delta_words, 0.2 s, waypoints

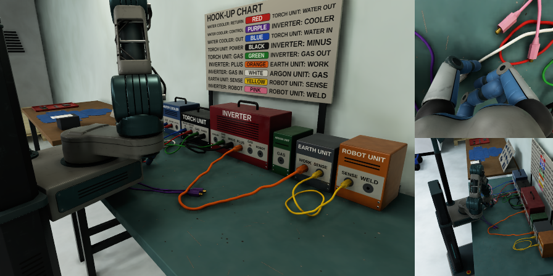R -258 369 955, -7 98 20, 94 0 33, 24, tips 0 -21 157, -12 0 129, 0 22 157, 23 0 97. Base. Camera 391, -1 28 96, 100 2 0

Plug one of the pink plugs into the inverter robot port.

R right 15 down 1 near 7 tipaway 0 open 1t500499501i500500500m500500500r500500502 B500500500
